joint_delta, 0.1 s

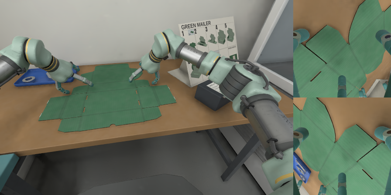R joints 90 23 -77 68 -125 80 20, 725 -94 48, 49 31 -82, -86 5 -50, 123, tips 0 -70 146, 60 33 147, -60 35 146. L joints 88 36 -72 72 -126 83 13, 716 211 48, 51 -27 -82, 86 10 50, 123, tips 0 70 147, 61 -32 146, -60 -35 146. Torso joints 173. Base. Camera 111 -14 401, 77 -13 -63, -17 -99 0

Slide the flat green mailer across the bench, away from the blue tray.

R494515496552485505538501t500500500i501502500m500500499 L493509499544491506536501t500500500i500497501m500500500 B500500500
